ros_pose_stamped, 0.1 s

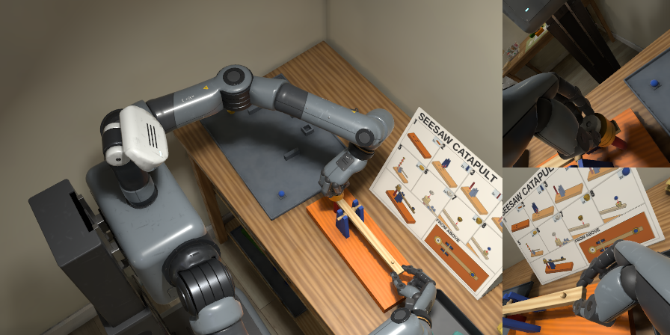R 509 -335 113, 1 93 -37, 97 -11 -23, 7, tips 17 28 123, 24 58 125, 6 45 63, -14 43 56. L 506 -63 168, 0 0 -100, 100 2 0, 20, tips 19 -28 123, 25 -67 124, 6 -62 124, -14 -43 57. Camera -1 -751 1562, 21 52 -83, 85 -52 -11
right_pose: {position: {x: 0.5091, y: -0.3349, z: 0.1134}, orientation: {x: -0.657, y: -0.505, z: -0.348, w: 0.439}}
right_gripper: {position: 0.0070}
right_thumb: {thumb_x: 0.0166, thumb_y: 0.0279, thumb_z: 0.1234}
right_index: {index_x: 0.0245, index_y: 0.0578, index_z: 0.1248}
right_middle: {middle_x: 0.0056, middle_y: 0.0450, middle_z: 0.0633}
right_ring: {ring_x: -0.0136, ring_y: 0.0430, ring_z: 0.0560}
left_pose: {position: {x: 0.5059, y: -0.0634, z: 0.1677}, orientation: {x: 0.699, y: 0.715, z: -0.001, w: 0.000}}
left_gripper: {position: 0.0195}
left_thumb: {thumb_x: 0.0188, thumb_y: -0.0283, thumb_z: 0.1232}
left_index: {index_x: 0.0253, index_y: -0.0665, index_z: 0.1245}
left_middle: {middle_x: 0.0056, middle_y: -0.0621, middle_z: 0.1235}
left_ring: {ring_x: -0.0136, ring_y: -0.0429, ring_z: 0.0566}

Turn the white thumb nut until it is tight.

right_pose: {position: {x: 0.5091, y: -0.3355, z: 0.1133}, orientation: {x: -0.657, y: -0.504, z: -0.348, w: 0.439}}
right_gripper: {position: 0.0000}
right_thumb: {thumb_x: 0.0200, thumb_y: 0.0443, thumb_z: 0.1191}
right_index: {index_x: 0.0235, index_y: 0.0435, index_z: 0.1192}
right_middle: {middle_x: 0.0056, middle_y: 0.0451, middle_z: 0.0633}
right_ring: {ring_x: -0.0135, ring_y: 0.0431, ring_z: 0.0560}
left_pose: {position: {x: 0.5056, y: -0.0629, z: 0.1677}, orientation: {x: 0.703, y: 0.711, z: -0.001, w: 0.000}}
left_gripper: {position: 0.0046}
left_thumb: {thumb_x: 0.0163, thumb_y: -0.0443, thumb_z: 0.1182}
left_index: {index_x: 0.0248, index_y: -0.0570, index_z: 0.1220}
left_middle: {middle_x: 0.0056, middle_y: -0.0546, middle_z: 0.1205}
left_ring: {ring_x: -0.0134, ring_y: -0.0426, ring_z: 0.0565}
